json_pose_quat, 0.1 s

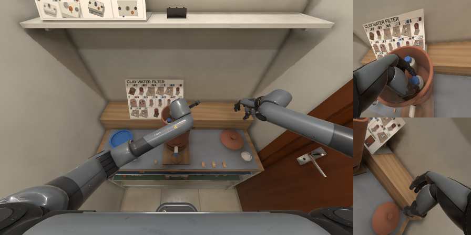R 586 -375 366, 5 -10 -99, 96 27 2, 52, tips 17 12 124, 27 81 125, 6 81 124, -13 41 66. L 564 -35 334, 1 -33 -95, -84 -52 17, 14, tips 17 -23 124, 25 -63 125, 6 -44 75, -13 -40 67. Base. Head 0 50. Camera 127 0 875, 64 0 -77, 0 -100 0
{"right": {"position": [0.586, -0.375, 0.366], "rotation": [0.048, 0.604, 0.795, -0.025], "gripper": 0.052, "thumb": [0.017, 0.012, 0.124], "index": [0.027, 0.081, 0.125], "middle": [0.006, 0.081, 0.124], "ring": [-0.013, 0.041, 0.066]}, "left": {"position": [0.564, -0.035, 0.334], "rotation": [0.142, 0.867, -0.469, 0.085], "gripper": 0.014, "thumb": [0.017, -0.023, 0.124], "index": [0.025, -0.063, 0.125], "middle": [0.006, -0.044, 0.075], "ring": [-0.013, -0.040, 0.067]}, "base": [0.000, 0.000, 0.000], "head": [0.000, 0.873]}

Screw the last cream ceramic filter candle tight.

{"right": {"thumb": [0.017, 0.013, 0.124]}, "left": {"gripper": 0.010, "thumb": [0.017, -0.026, 0.123], "index": [0.024, -0.059, 0.125]}, "head": [0.003, 0.872]}
